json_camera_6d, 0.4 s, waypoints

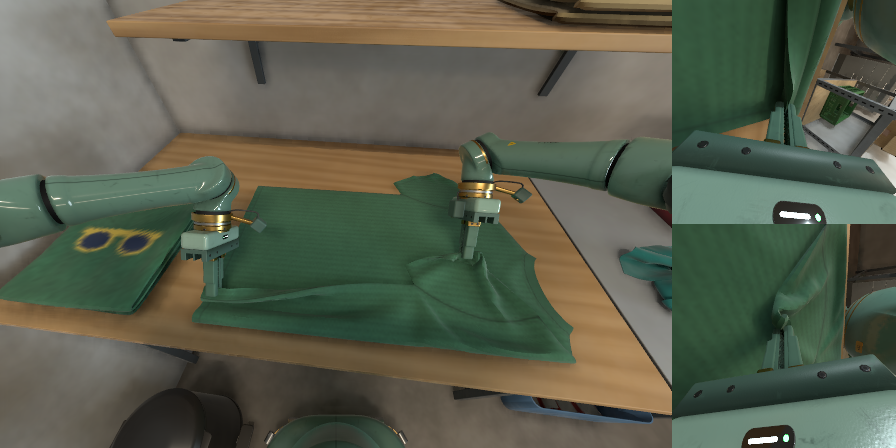R 288 63 504, -7 99 15, -7 14 -99, 4. L -242 128 451, -6 99 14, -7 14 -99, 3. Base. Head 0 50. Camera 457, 0 -64 -77
{"right": {"position": [0.288, 0.063, 0.504], "rotation": [0.995, 0.079, -0.063, -0.074, 0.142, -0.987], "gripper": 0.004}, "left": {"position": [-0.242, 0.128, 0.451], "rotation": [0.995, 0.074, -0.064, -0.074, 0.136, -0.988], "gripper": 0.003}, "base": [0.000, 0.000, 0.000], "head": [0.000, 0.873]}

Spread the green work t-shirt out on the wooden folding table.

{"right": {"position": [0.288, 0.063, 0.504], "rotation": [0.995, 0.078, -0.063, -0.074, 0.141, -0.987], "gripper": 0.020}, "left": {"position": [-0.242, 0.128, 0.450], "rotation": [0.995, 0.074, -0.064, -0.074, 0.135, -0.988], "gripper": 0.020}, "base": [0.000, 0.000, 0.000], "head": [0.000, 0.873]}
